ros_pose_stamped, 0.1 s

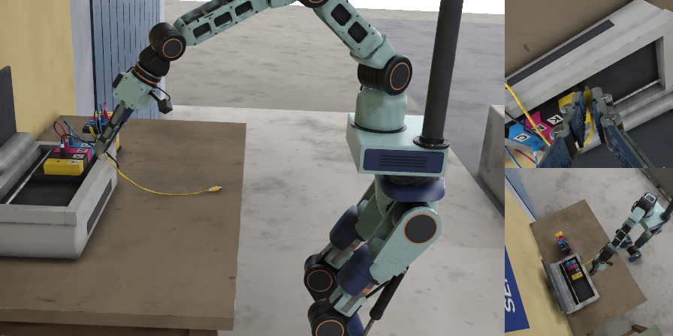R 707 292 204, 52 4 -85, 19 97 16, 11. Base. Camera 370 1741 737, 0 -93 -37, -100 -1 4
pose: {position: {x: 0.7075, y: 0.2922, z: 0.2037}, orientation: {x: 0.115, y: 0.956, z: 0.051, w: 0.266}}
gripper: {position: 0.0106}
base: {forward: 0.0000, left: 0.0000, turn_left: 0.000}

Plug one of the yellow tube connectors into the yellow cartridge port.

pose: {position: {x: 0.7363, y: 0.2668, z: 0.2057}, orientation: {x: 0.064, y: 0.947, z: 0.027, w: 0.312}}
gripper: {position: 0.0000}
base: {forward: -0.0002, left: -0.0003, turn_left: 0.000}
